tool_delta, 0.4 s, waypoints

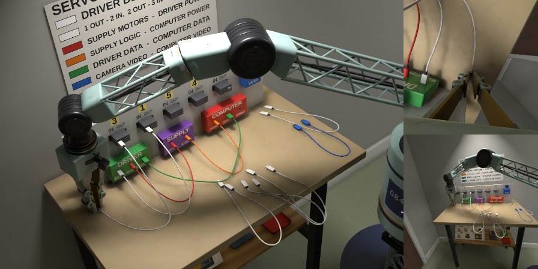R -408 1174 1137, -6 100 5, -66 0 -75, 12. Base. Camera 1198, -5 64 77, 100 8 0

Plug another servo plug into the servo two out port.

R500492355501500516495 B500500500
